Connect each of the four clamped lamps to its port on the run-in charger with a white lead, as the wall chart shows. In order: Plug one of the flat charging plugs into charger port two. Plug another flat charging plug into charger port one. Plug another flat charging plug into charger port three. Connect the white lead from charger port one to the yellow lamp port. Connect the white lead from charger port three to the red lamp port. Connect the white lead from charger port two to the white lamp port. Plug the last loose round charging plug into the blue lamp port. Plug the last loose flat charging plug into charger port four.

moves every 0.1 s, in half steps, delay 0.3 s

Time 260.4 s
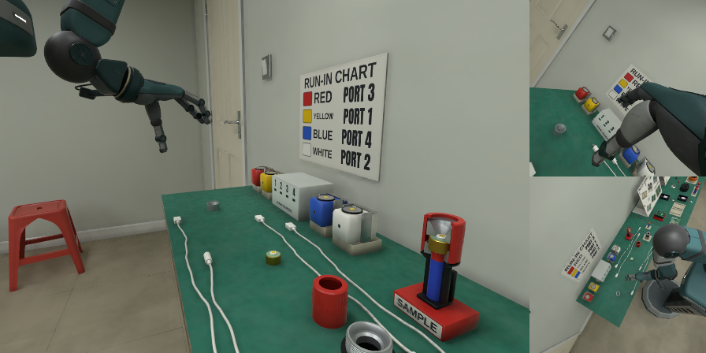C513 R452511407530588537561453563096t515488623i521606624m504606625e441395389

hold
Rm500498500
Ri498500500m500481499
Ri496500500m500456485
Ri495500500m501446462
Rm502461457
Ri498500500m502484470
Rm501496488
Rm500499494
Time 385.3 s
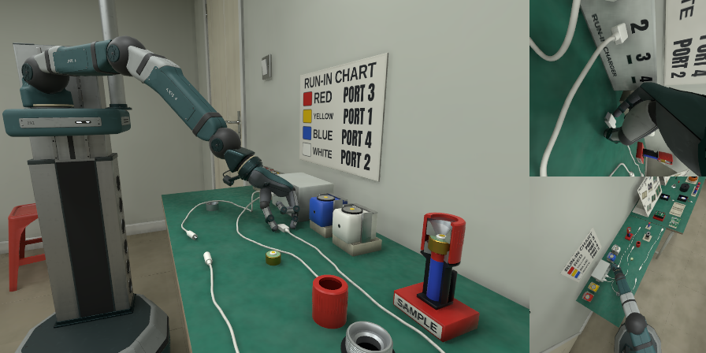C513 R506564404514582445597500525011t514528625i515565626m507543574e407464449

R500500500t500505500i500493500
Rt501508498i502490497
Rt503523490i505476489m500500498
R498498498t504530486i506470484m500500497
R498486498t503525489i504475488m500500497
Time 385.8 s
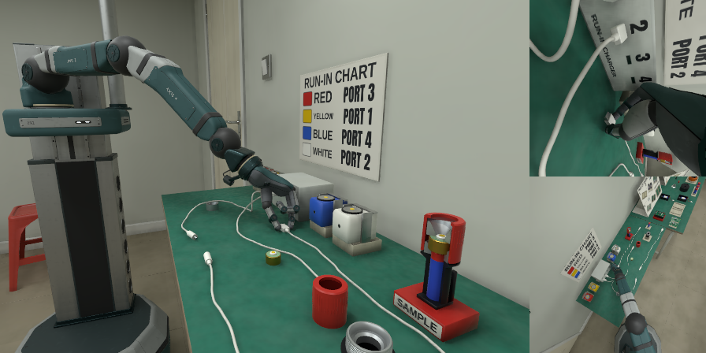C513 R506563404514582445597500525005t515532625i515561627m507543574e407464449

R500470498t502523491i503476490m500500497
R500458498t502518494i503481493m500500497
R498460500i501481492m500500497
R498474500m500500497
Rm500500497
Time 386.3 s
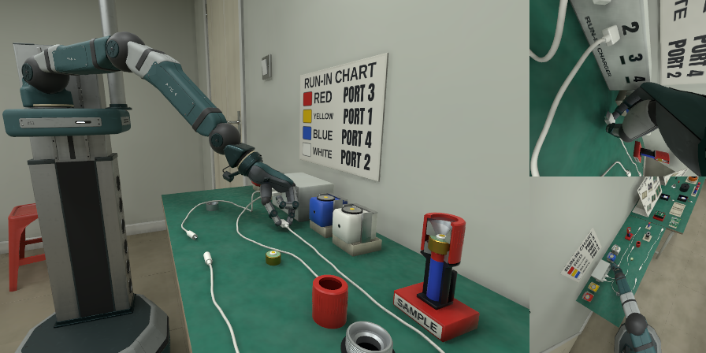C513 R506559404514582445597500525003t514534624i519560626m507543569e407460449

hold
Rt503519493i503482493m500500497
R500500500
R495486508
R486464521504500500500m500501499
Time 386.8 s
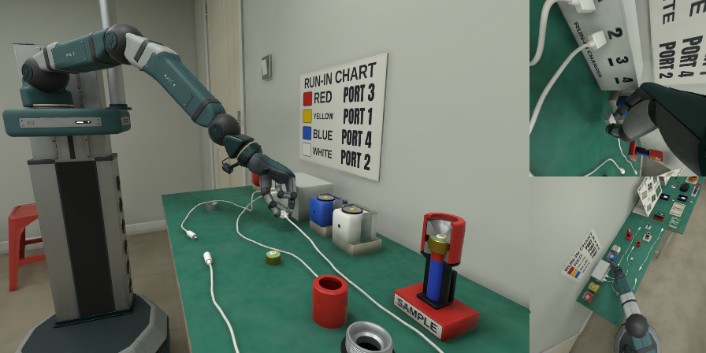C513 R506555404514582445597500525004t515533624i516559625m507543565e406457449

R473434536506500500500
R465414546508502501500t503521492i504480491
R460404551508502503500t503525490i505476489
R462404555508500503500t503529488i505472487
R464406562510500503500t503532485i506469484
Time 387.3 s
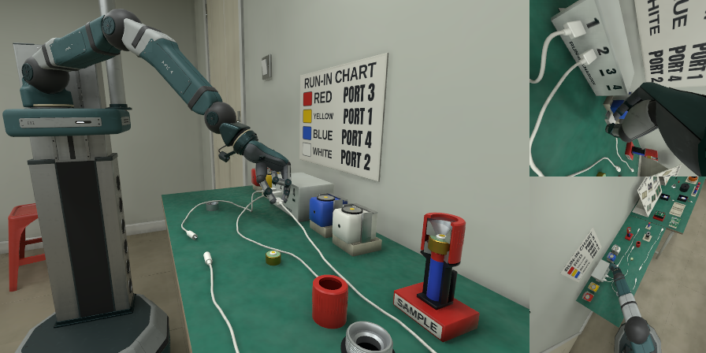C513 R502544410514584447597499525004t516533624i516559625m507544563e404442452

R461410567510500503500t504536482i507466481
R461414571510500503500t505538479i508462477
R462416576512500503500
R464418578512500505500
R466420582512498505500t505537480
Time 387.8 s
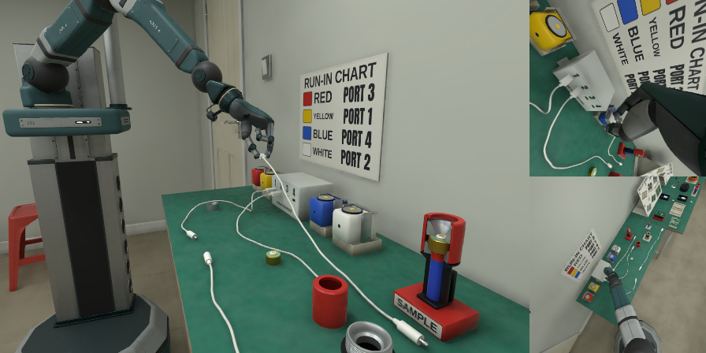C513 R492521427514588454597498525003t515535624i516559625m507544563e393418461

R479436575514500505500
R502458562516506507500
R530498532518510507500
R555540490514516505500t504532485i506467483m500501499
R571570461512516503500t503525490i505473488
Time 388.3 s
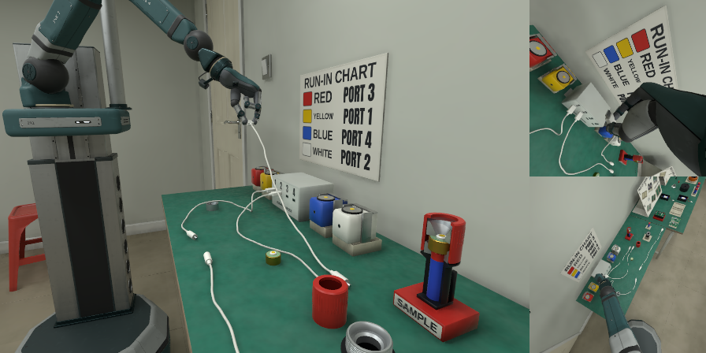C513 R486504446510593464597498524003t515535624i516559625m507544563e382405470

R576580451510516503500t502519493i503479491
R574584451508514503500t503523491i505475489
R572586451506512500500t503527488i506471486
R565582459504510498500t504531485i507468483
R554574470504508498500t504535483i507465480
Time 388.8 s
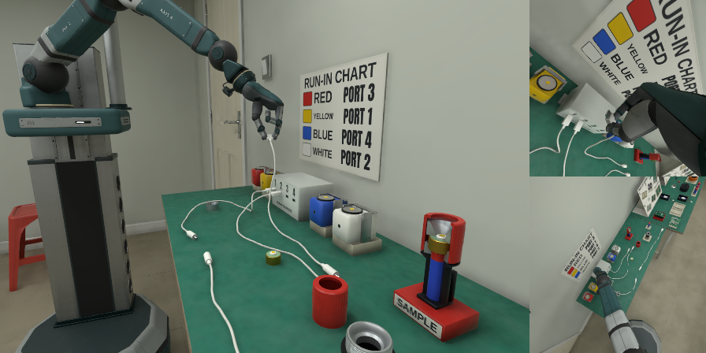C513 R503519438502596473599501511004t515534624i515560625m507545562e398424464

R541562485t505538480i508462477
R526552496500500498500
R516534501
R506516502t504535482i507464480
Rt503529487i505470485
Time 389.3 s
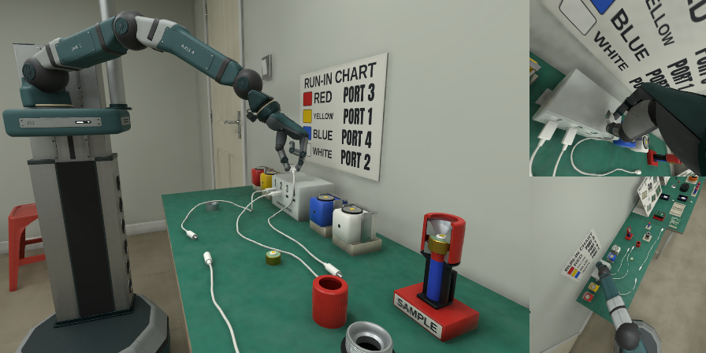C513 R515537432500597476600501505003t515534624i516559625m507545562e408449460

Rt502522492i504477490m500500499
Rt502517494i503481493
hold
Rt502516495i503483494m500500501
Rt501511496i501486495
